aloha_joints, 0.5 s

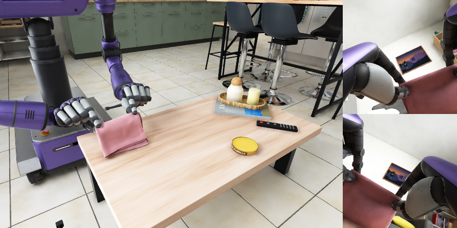R joints 43 14 -102 83 -88 -91 120, 637 67 107, 94 24 -24, 25 0 97, 0, tips 28 70 215, 28 100 218, 12 78 109, -18 75 98, -39 73 89. L joints -11 6 -8 97 -2 44 9, 640 239 126, 94 -26 -21, -22 -1 -98, 0, tips 28 -66 218, 29 -96 221, 11 -79 110, -18 -75 98, -39 -73 89. Torso joints 189. Camera 1441 -99 584, -73 49 -48, 55 83 0
[-0.185, 0.112, -0.138, 1.689, -0.042, 0.771, 0.158, 0.00, 0.028, -0.066, 0.218, 0.029, -0.096, 0.221, 0.011, -0.079, 0.110, -0.018, -0.075, 0.098, -0.039, -0.073, 0.089, 0.745, 0.236, -1.788, 1.442, -1.540, -1.581, 2.090, 0.00, 0.028, 0.070, 0.215, 0.028, 0.100, 0.218, 0.012, 0.078, 0.109, -0.018, 0.075, 0.098, -0.039, 0.073, 0.089, 0.189]

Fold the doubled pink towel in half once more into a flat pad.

[-0.164, 0.115, -0.139, 1.692, -0.040, 0.747, 0.162, 0.00, 0.028, -0.085, 0.211, 0.033, -0.073, 0.212, 0.011, -0.079, 0.109, -0.018, -0.075, 0.097, -0.037, -0.072, 0.089, 0.753, 0.238, -1.782, 1.446, -1.534, -1.572, 2.090, 0.00, 0.028, 0.080, 0.212, 0.030, 0.087, 0.214, 0.011, 0.079, 0.109, -0.018, 0.076, 0.097, -0.038, 0.073, 0.089, 0.190]
